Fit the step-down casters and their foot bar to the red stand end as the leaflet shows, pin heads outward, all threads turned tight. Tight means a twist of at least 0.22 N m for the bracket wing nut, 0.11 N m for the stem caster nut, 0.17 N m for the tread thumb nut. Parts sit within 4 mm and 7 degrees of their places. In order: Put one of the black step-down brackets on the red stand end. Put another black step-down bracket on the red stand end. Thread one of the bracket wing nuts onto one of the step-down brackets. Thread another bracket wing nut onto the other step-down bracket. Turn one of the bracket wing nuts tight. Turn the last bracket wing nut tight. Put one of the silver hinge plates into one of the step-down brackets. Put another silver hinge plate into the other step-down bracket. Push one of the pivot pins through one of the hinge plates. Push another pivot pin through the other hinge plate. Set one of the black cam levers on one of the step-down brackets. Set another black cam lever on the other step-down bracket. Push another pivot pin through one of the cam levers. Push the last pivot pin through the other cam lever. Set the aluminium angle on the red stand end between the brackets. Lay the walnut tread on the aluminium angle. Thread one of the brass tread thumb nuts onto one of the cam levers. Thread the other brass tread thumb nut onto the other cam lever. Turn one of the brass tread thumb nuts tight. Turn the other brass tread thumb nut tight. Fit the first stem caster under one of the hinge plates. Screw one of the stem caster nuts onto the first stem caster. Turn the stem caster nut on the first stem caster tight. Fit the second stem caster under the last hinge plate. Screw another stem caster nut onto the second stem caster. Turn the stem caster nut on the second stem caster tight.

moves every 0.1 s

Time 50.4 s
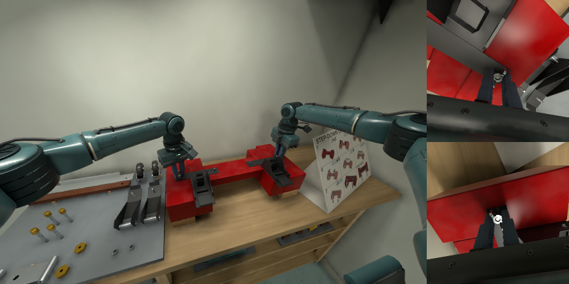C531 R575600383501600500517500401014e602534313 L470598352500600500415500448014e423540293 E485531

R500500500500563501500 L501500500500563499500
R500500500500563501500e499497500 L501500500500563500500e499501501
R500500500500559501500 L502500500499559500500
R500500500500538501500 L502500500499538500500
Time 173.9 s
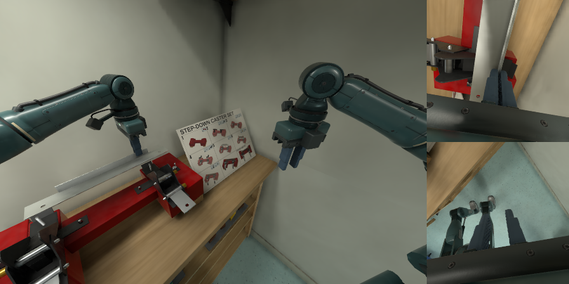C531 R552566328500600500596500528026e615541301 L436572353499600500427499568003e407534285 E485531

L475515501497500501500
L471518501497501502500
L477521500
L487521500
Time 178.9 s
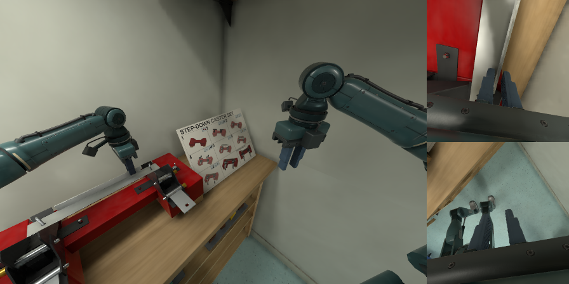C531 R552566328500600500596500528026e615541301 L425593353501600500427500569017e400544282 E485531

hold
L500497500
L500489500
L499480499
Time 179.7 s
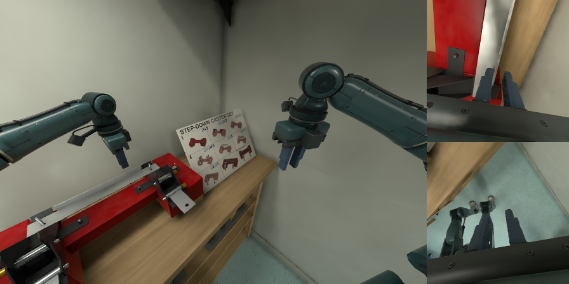C531 R552566328500600500596500528026e615541301 L421582349500600500427500569018e396540279 E485531

L459494462e462497462
L453497457
L450500454
L450503453
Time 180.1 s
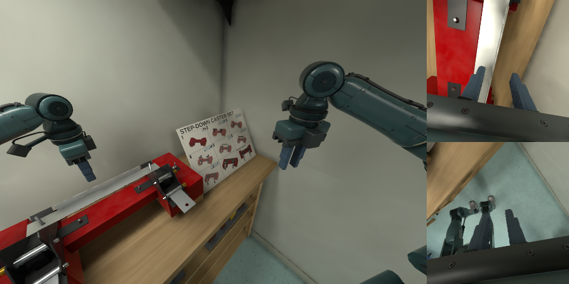C531 R552565328500600500596500528026e615541301 L402580332500600500427500569043e381539261 E485531

L450505454
L450506454
L450507454
L451509454
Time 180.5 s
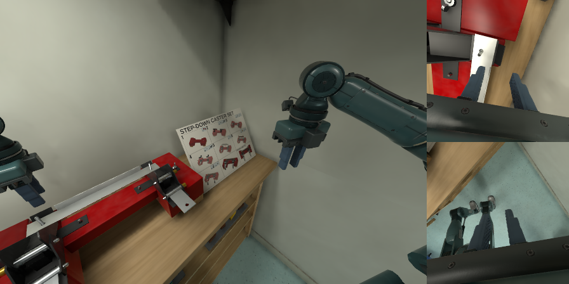C531 R552565328500600500596500528026e615541301 L382583313500600500427500569043e371542239 E485531

L451510455e491500451
L451512455
L452513456
L451515455
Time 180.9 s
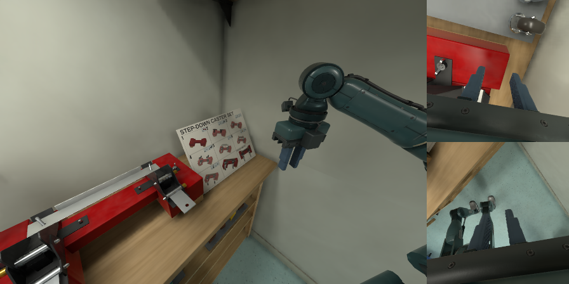C531 R552566328500600500596500528026e615541301 L361588294500600500427500569043e369544219 E485531

L451515456500501500500
L452517455
L453519456
L454521457
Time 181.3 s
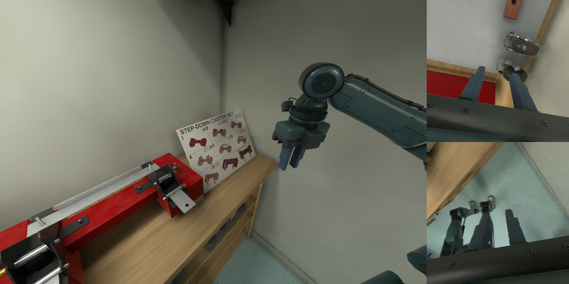C531 R552566328500600500596500528026e615541301 L341595275500600500428500569043e370544205 E485531

L456523460
L461523465
L469521472
L477517478
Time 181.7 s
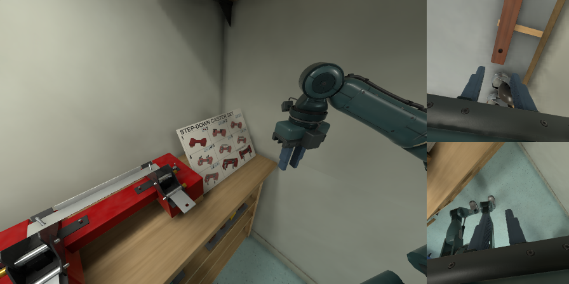C531 R552566328500600500596500528026e616541301 L325604260500600500428500569043e371544200 E485531

L484513485
L490508492
L496504497
hold
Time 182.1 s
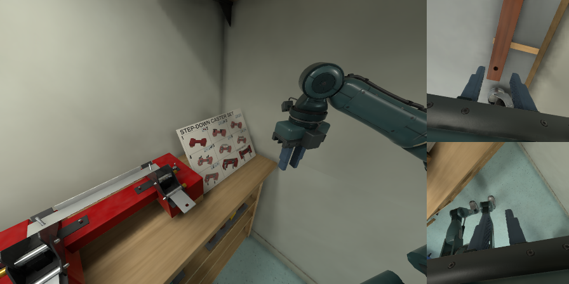C531 R552566328500600500596500528026e616541301 L320608256500600500428500569043e371544200 E485531

hold
L501508500
L501516500501501499500
L502524500
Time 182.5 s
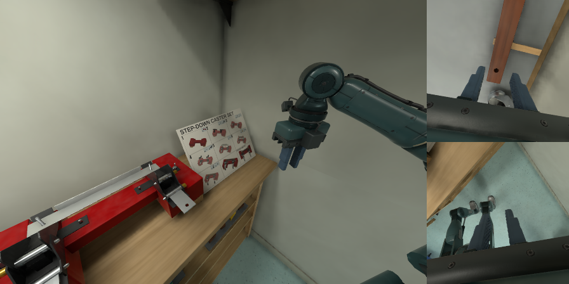C531 R552566328500600500596500528026e615541301 L321612256500600501428500570043e371544200 E485531

L501526500
L501522500501500500500
L500516500501500500460
L500508500500500500460
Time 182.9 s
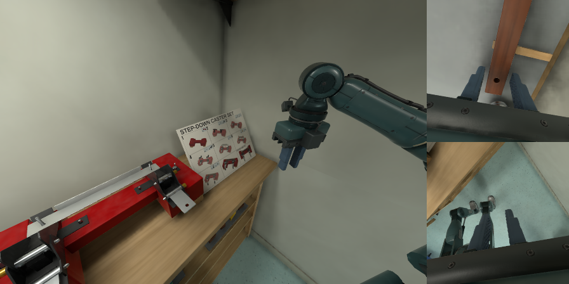C531 R552566328500600500596500528026e615541301 L321621256501600502428499570041e371545202 E485531

L500503500500500500460
hold
hold
hold
L500498500
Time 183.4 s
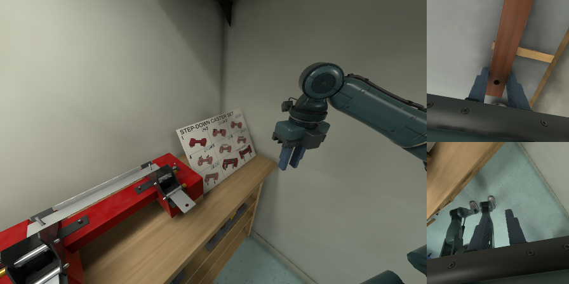C531 R552566328500600500596500528026e615541301 L321621256501600502428499570030e371546202 E485531

L500490500
L501478501
L505462505
L512451510
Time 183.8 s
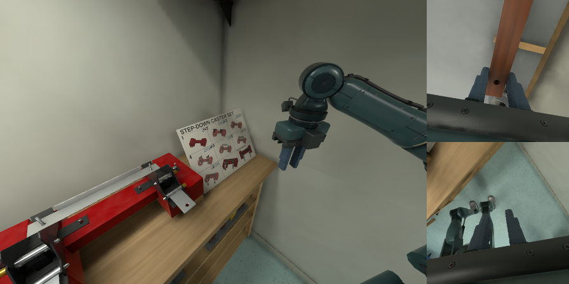C531 R552566328500600500596500528026e616541301 L323610257501600502428499570030e371544200 E485531

L525448520
L537453528
L547462536499500501500
L551471539
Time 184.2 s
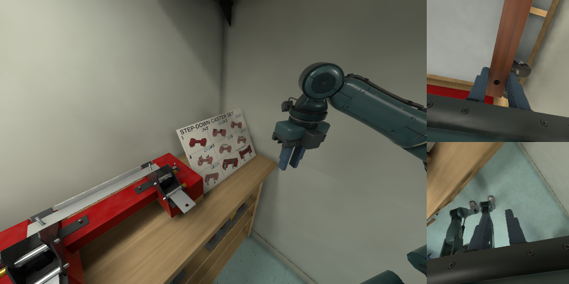C531 R552566328500600500596500528026e615541301 L338592269500600501428499569030e371543200 E485531

L554478542500500500500
L556483543
L557487543
L557489543499500500500
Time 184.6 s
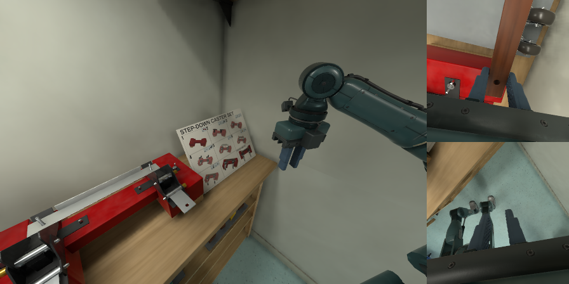C531 R552566328500600500596500528026e615541301 L361585287500600501428499569030e369544210 E485531

L556491543
L557492544500500500500
L556493544
L557494543
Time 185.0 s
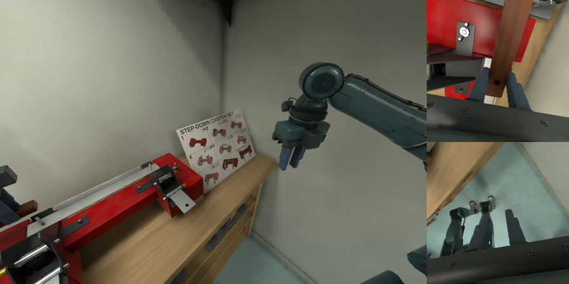C531 R552566328500600500596500528026e615541301 L385582305501600501427500569030e369546230 E485531

L557495543500500500500
L556496543
L556496544
L556496543500499501500
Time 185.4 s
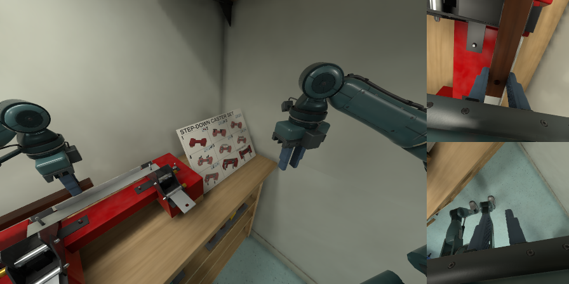C531 R552566328500600500596500528026e616541301 L408580323501600500427500569030e377548254 E485531

Re500500499 L557495543e532468549
L557495543e536466546
L553492542e541478543
L552494539
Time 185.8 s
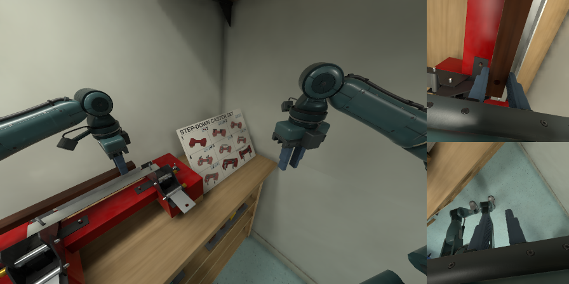C531 R552566328500600500596500528026e615541301 L431578341500600500427500568030e392538275 E485531

L543493533
L535493527
L524494519
L515495512
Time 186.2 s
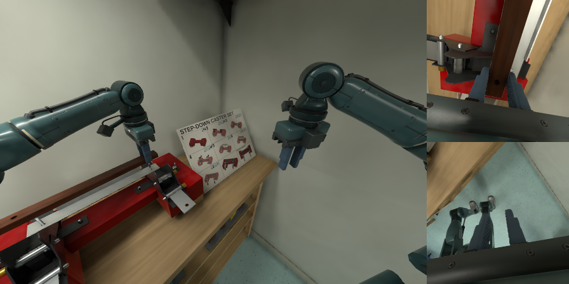C531 R552566328500600500596500528026e615541301 L445575351500600500427500568030e407536286 E485531

L506497506
L502499502
hold
hold
hold
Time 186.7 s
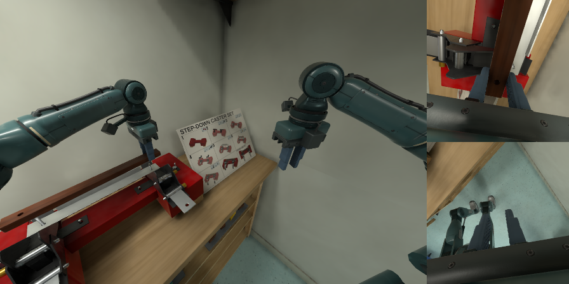C531 R552566328500600500596500528026e615541301 L446575352500600501427500568030e410536287 E485531

L494505504498500502500
L489510509496500503500
L485517513496500503500
L484520515496501503500
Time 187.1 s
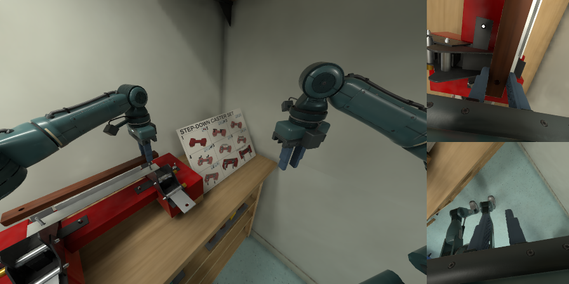C531 R552566328500600500596500528026e615541301 L441580356497600496427501568030e413537289 E485531

L488520510
L495518505499500502500
L498513501
L500509500
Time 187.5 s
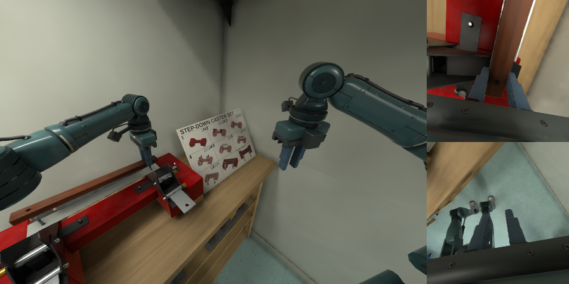C531 R552566328500600500596500528026e615541301 L439587358496600495427500568030e416540290 E485531

L500506500
L500505500
hold
L500500499
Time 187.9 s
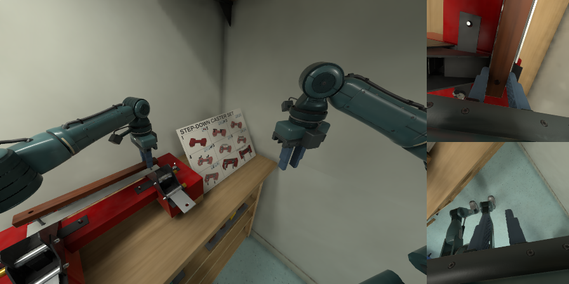C531 R552566328500600500596500528026e615541301 L439589358496600495427500568030e416541290 E485531

hold
hold
L500500500
L499500499500500500500
L499501499500500499500
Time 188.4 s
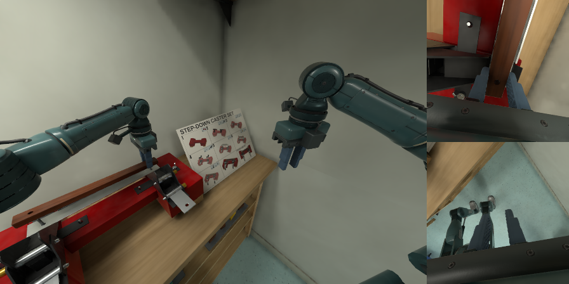C531 R552566328500600500596500528026e615541301 L439589358496600495427500568030e415542290 E485531

L499501500501500499500
L500500500501500499500
L500500500e497497497
L500500500500500499500
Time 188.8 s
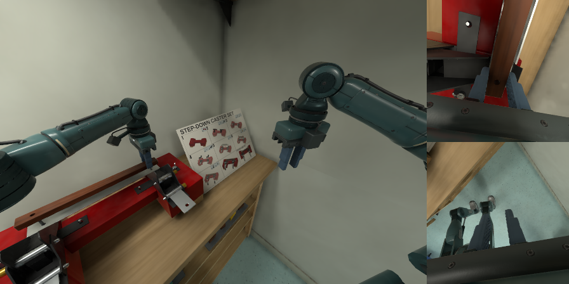C531 R552566328500600500596500528026e616541301 L439589358498600497427500568030e414542290 E485531

hold
L500500500500500500500
hold
hold
L500499499
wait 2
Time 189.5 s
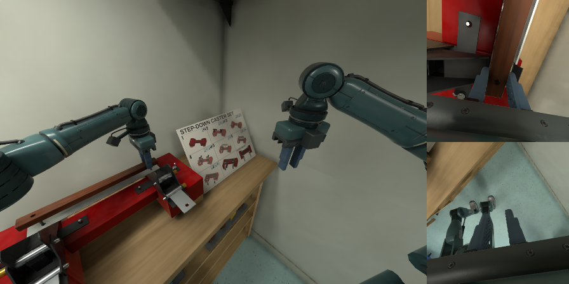C531 R552566328500600500596500528026e616541301 L439589358499600497427501569030e413541289 E485531

L500507500
L500514500
L500516499
L500511499
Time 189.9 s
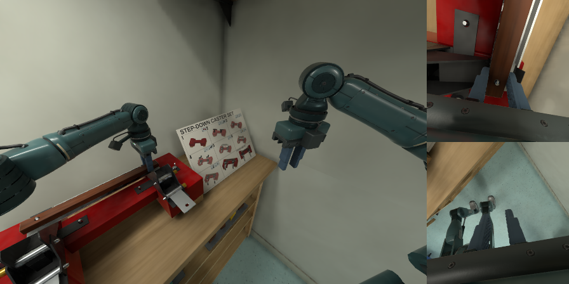C531 R552566328500600500596500528026e616541301 L439593358498600497427501568030e413544289 E485531

hold
L500501500
hold
hold
R491501501500499500514 L500502500500500500514
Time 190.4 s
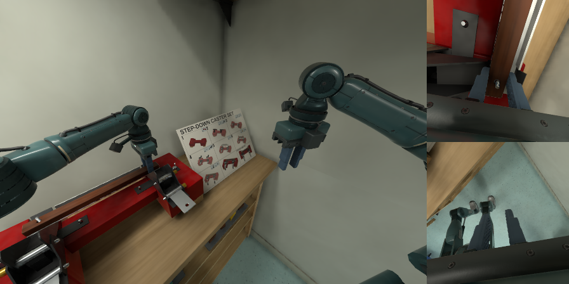C531 R552566328500600500596500528026e615541301 L439595358498600497427501569030e413544289 E485531

R480501503499497501500e489493512 L500500500
R465502506498490502500e481488520 L500491500
R453502507497481504500e472490527 L499480500
R442503507495471506500e460494534 L498471498500501500500
